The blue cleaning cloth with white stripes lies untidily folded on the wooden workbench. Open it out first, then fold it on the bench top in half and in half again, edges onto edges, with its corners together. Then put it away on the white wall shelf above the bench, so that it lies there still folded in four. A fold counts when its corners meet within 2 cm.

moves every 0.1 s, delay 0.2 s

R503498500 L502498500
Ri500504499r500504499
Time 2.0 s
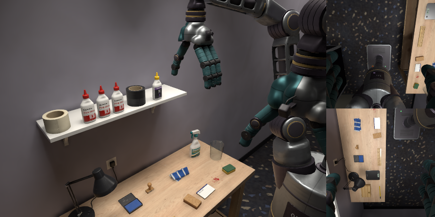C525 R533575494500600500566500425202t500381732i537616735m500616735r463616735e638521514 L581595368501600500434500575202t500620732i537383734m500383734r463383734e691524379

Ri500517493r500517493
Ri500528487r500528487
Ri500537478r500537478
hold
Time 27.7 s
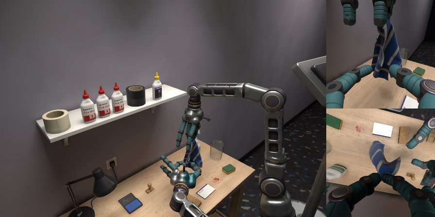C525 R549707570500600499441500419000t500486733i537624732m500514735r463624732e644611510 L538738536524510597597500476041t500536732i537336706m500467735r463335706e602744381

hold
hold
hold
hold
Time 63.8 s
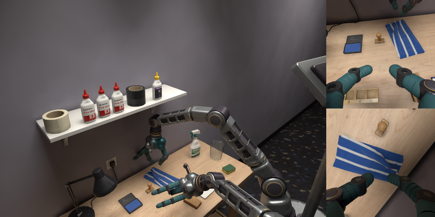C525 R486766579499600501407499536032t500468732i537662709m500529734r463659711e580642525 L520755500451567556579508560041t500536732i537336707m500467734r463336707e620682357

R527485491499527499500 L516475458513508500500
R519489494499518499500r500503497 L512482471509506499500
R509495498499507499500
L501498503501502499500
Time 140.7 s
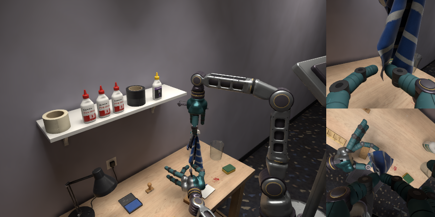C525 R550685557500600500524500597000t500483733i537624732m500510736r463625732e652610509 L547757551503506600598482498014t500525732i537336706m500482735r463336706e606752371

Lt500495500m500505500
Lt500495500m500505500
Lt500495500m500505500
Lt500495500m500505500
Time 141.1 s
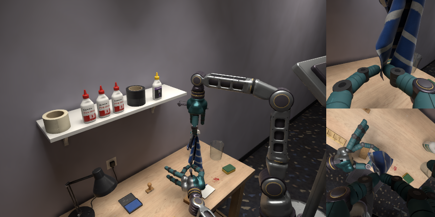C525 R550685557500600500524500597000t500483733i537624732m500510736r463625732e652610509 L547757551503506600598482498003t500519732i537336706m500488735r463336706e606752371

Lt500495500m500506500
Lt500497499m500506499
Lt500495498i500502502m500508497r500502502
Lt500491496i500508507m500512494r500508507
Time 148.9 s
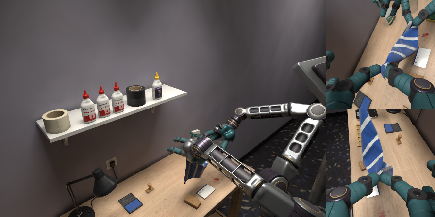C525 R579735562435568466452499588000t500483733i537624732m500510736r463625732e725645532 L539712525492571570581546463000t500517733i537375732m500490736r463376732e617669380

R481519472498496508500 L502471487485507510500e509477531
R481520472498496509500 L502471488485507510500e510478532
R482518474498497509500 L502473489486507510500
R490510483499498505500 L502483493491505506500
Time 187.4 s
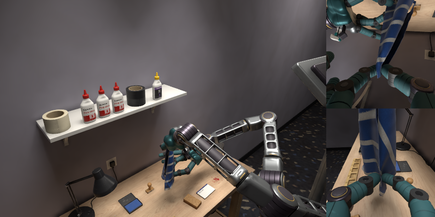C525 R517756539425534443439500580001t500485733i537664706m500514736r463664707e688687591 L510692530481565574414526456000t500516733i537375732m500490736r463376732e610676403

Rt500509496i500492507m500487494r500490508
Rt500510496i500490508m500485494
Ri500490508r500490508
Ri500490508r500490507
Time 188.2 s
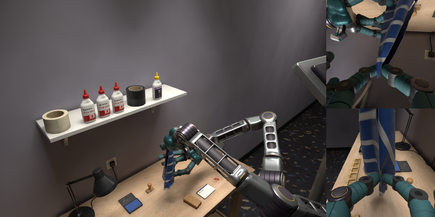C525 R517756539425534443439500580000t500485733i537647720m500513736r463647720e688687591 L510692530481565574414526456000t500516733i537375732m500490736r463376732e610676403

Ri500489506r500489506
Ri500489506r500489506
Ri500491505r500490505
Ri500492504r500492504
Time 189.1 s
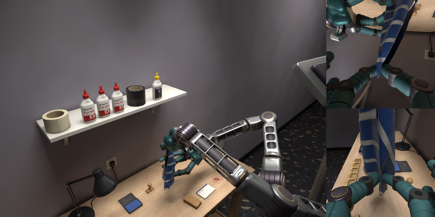C525 R517756539425534443439500580000t500485733i537625732m500513736r463625732e688687591 L510692530481565574414526456000t500516733i537375732m500490736r463376732e610676403

R513493510502500498500
R523488519505500496500
R528484523507500495500
R527485521507499495500
R526486521506499495500
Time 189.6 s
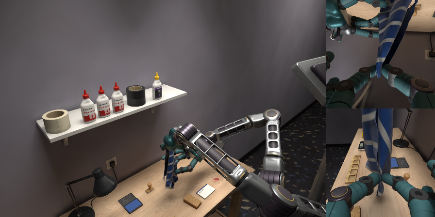C525 R523753545426539445440498580000t500485733i537625732m500513736r463624732e691680588 L510692531482565574414526456000t500516733i537375732m500490736r463376732e609676403

R524488520505499495500
R515491513503499497500
R506496505
hold
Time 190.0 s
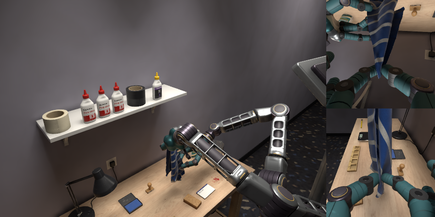C525 R533749553429549449440496580000t500485733i537625732m500513736r463624732e696665577 L510692530482565574414526456000t500516733i537375732m500490736r463376732e609676403

R501498499500499500500
L502498499
hold
hold
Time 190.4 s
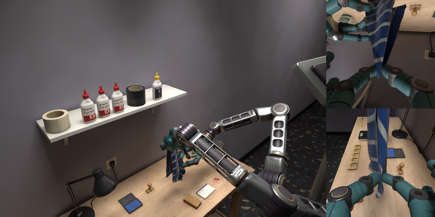C525 R533749554430550449439496579000t500485733i537625732m500513736r463624732e696663576 L510692531482565574414526456000t500516733i537375732m500490736r463376732e610676403

R502499500i500501499m500486494r500501499
Rt500503497i500513493m500494496r500514493
Rt500494499i500531482m500505498r500522488
Rt500488499i500529482m500510499r500530482
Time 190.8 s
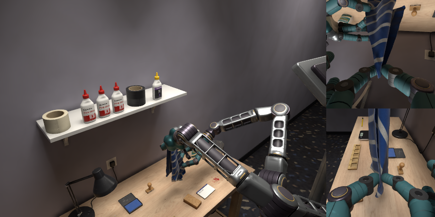C525 R534749554430550449439496579000t500485733i537625732m500513736r463625732e696663576 L510692530481565574414526456000t500516733i537375732m500490736r463376732e610676403

Rt500487500i500521486m500512500r500525483
Rt500491500i500514488m500508501r500518486
Rt500497500r500510491
hold
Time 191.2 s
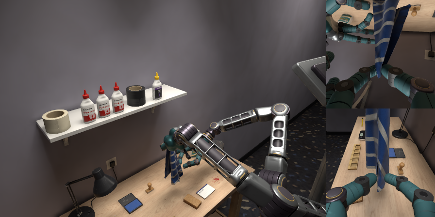C525 R534749553430550449439496579020t500475732i537656713m500523734r463657713e696663576 L510692530481565574414526456000t500516733i537375732m500490736r463376732e610676403

Rr500503498
hold
hold
hold
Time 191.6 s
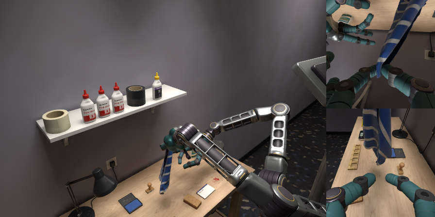C525 R534749553430550449439496579023t500473732i537664706m500524735r463665706e696663576 L510692530481565574414526456000t500516733i537375732m500490736r463376732e610676403

R501498499
R498500494496502503500
R495502488492503507500
R495504486491504508500
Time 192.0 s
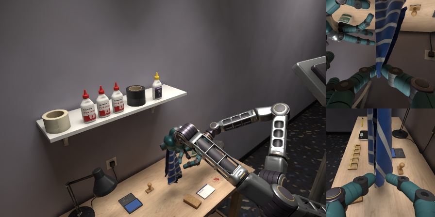C525 R533749553430550449439496579023t500473732i537664706m500524735r463664706e696663576 L510692530481565574414526456000t500516733i537375732m500490736r463376732e610676403

R495503487491504508500
R497500491494503505500
R501499496
hold
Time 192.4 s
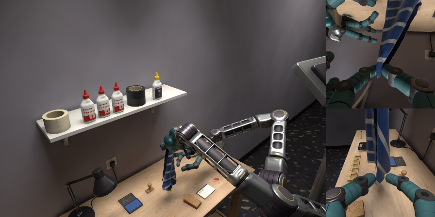C525 R530750548423535447443500582023t500473732i537664706m500524735r463664707e701679583 L510692530481565574414526456000t500516733i537375732m500490736r463376732e610676403

R502498500
hold
hold
hold
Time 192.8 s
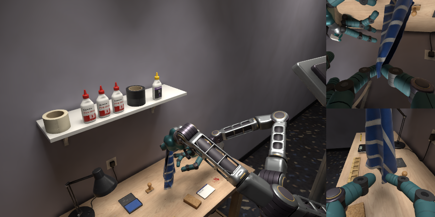C525 R530750547422534447444500583023t500473732i537664706m500524735r463664707e703682583 L510692530481565574414526456000t500516733i537375732m500490736r463376732e610676403

hold
hold
hold
hold
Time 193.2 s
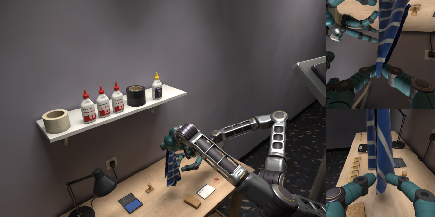C525 R530750547422535447444500583023t500473732i537664706m500524735r463664707e702682583 L510692530481565574414526456000t500516733i537375732m500490736r463376732e610676403

hold
hold
hold
hold
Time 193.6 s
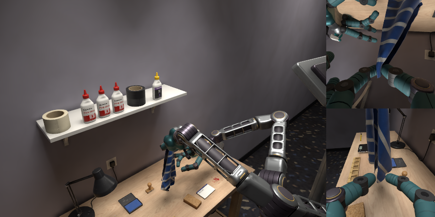C525 R530750547422535447444500583023t500473732i537664706m500524735r463664707e702682583 L510692530481565574414526456000t500516733i537375732m500490736r463376732e610676403

hold
hold
hold
hold
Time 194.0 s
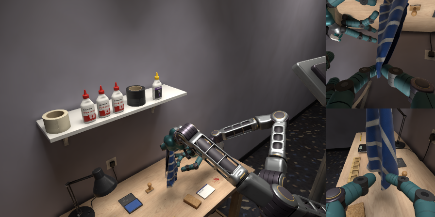C525 R530750547422535447444500583023t500473732i537664706m500524735r463664707e702682583 L510692530481565574414526456000t500516733i537375732m500490736r463376732e610676403

hold
hold
hold
hold
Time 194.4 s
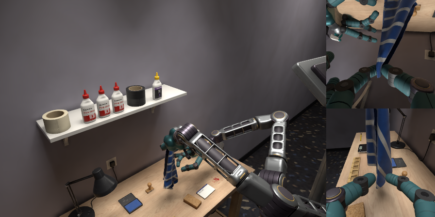C525 R530750547422535447444500583023t500473732i537664706m500524735r463664707e702682583 L510692530481565574414526456000t500516733i537375732m500490736r463376732e610676403

hold
hold
hold
hold
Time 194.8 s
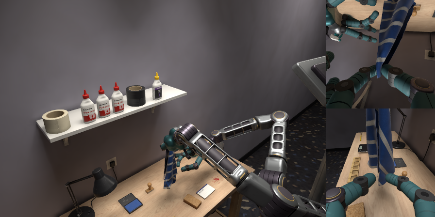C525 R530750547422535447444500583023t500473732i537664706m500524735r463664707e702682583 L510692530481565574414526456000t500516733i537375732m500490736r463376732e610676403

hold
hold
hold
hold
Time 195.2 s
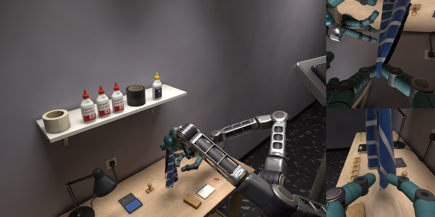C525 R530750547422535447444500583023t500473732i537664706m500524735r463664707e702682583 L510692530481565574414526456000t500516733i537375732m500490736r463376732e610676403

hold
hold
hold
hold
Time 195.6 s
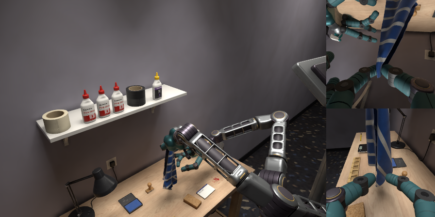C525 R530750547422535447444500583023t500473732i537664706m500524735r463664707e702682583 L510692530481565574414526456000t500516733i537375732m500490736r463376732e610676403

hold
hold
hold
hold
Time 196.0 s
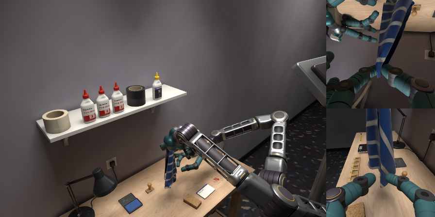C525 R530750547422535447444500583023t500473732i537664706m500524735r463664707e702682583 L510692530481565574414526456000t500516733i537375732m500490736r463376732e610676403

hold
hold
hold
hold
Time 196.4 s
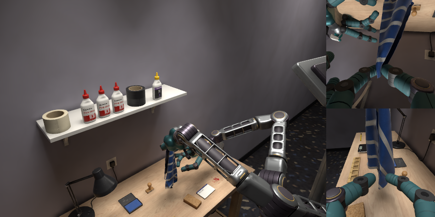C525 R530750547422535447444500583023t500473732i537664706m500524735r463664707e702682583 L510692530481565574414526456000t500516733i537375732m500490736r463376732e610676403

hold
hold
hold
hold
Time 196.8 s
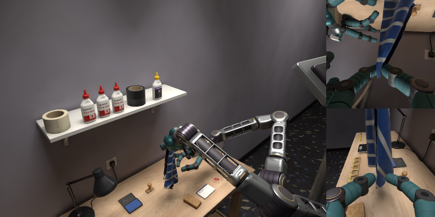C525 R530750547422535447444500583023t500473732i537664706m500524735r463664707e702682583 L510692530481565574414526456000t500516733i537375732m500490736r463376732e610676403

hold
hold
hold
hold
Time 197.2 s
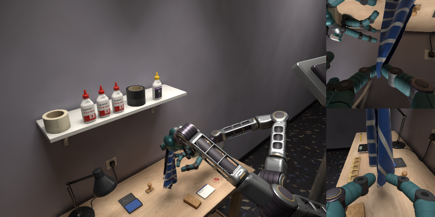C525 R530750547422535447444500583023t500473732i537664706m500524735r463664707e702682583 L510692530481565574414526456000t500516733i537375732m500490736r463376732e610676403

hold
hold
hold
hold
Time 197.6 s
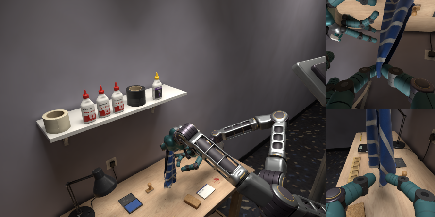C525 R530750547422535447444500583023t500473732i537664706m500524735r463664707e702682583 L510692530481565574414526456000t500516733i537375732m500490736r463376732e610676403

hold
hold
hold
hold
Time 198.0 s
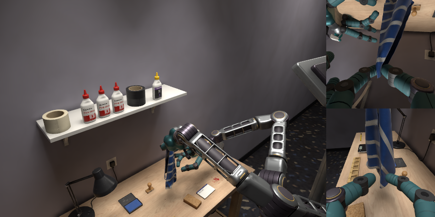C525 R530750547422535447444500583023t500473732i537664706m500524735r463664707e702682583 L510692530481565574414526456000t500516733i537375732m500490736r463376732e610676403

hold
hold
hold
hold
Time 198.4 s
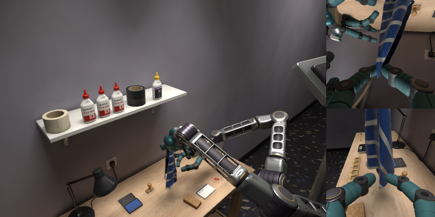C525 R530750547422535447444500583023t500473732i537664706m500524735r463664707e702682583 L510692530481565574414526456000t500516733i537375732m500490736r463376732e610676403

hold
hold
hold
hold
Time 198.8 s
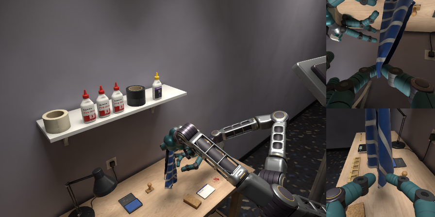C525 R530750547422535447444500583023t500473732i537664706m500524735r463664707e702682583 L510692530481565574414526456000t500516733i537375732m500490736r463376732e610676403

hold
hold
hold
hold
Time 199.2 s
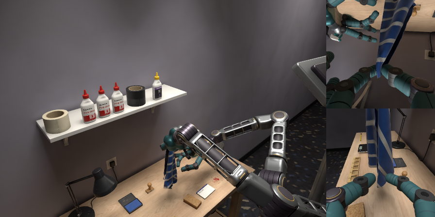C525 R530750547422535447444500583023t500473732i537664706m500524735r463664707e702682583 L510692530481565574414526456000t500516733i537375732m500490736r463376732e610676403

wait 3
L502499499505498503500
L503500499511496506500
L504501496514496507500e498522446
L505500496514497507500
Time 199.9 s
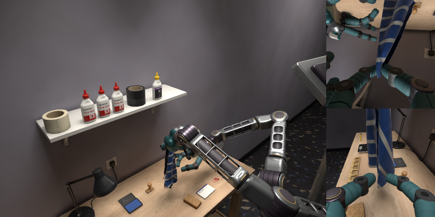C525 R530750548422534447444500583023t500473732i537664706m500524735r463664707e702682583 L510692531478561576415526455000t500516733i537375732m500490736r463376732e610676400

L504501497514498507500
L504502498514498507500
L504502498515497507500
L504502498515497507500
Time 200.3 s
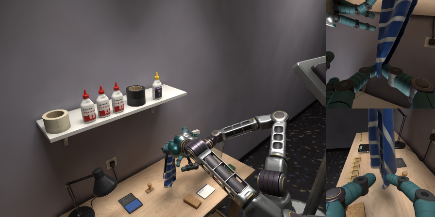C525 R530750547422534447444500583023t500473732i537664706m500524735r463664707e702682583 L510693530468543584415525454000t500516733i537375732m500489736r463376732e610683379

L504502498514498507500
L504501499513498506500
L504500499509499504500
hold
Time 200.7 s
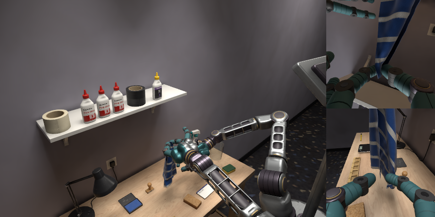C525 R530750547422534447444500583023t500473732i537664706m500524735r463664707e702682584 L511693530459523589415526454000t500516733i537375732m500489736r463376732e612691366

hold
hold
hold
hold
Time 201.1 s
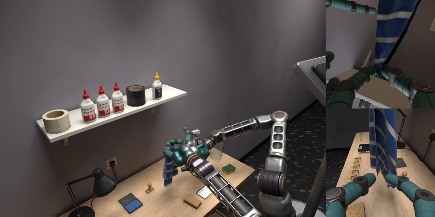C525 R530750547422535447444500583023t500473732i537664706m500524735r463664707e702682583 L511693530458517589415526455000t500516733i537375732m500489736r463376732e612695362

L503498501
L503498502
hold
hold
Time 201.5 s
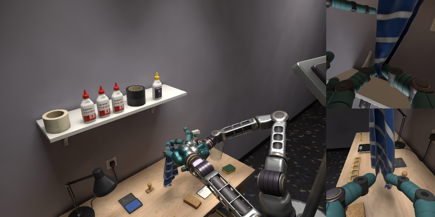C525 R530750547422535447444500583023t500473732i537664706m500524735r463664707e702682583 L511693530459517590414527456000t500516733i537375732m500489736r463376732e612695363

hold
hold
hold
hold
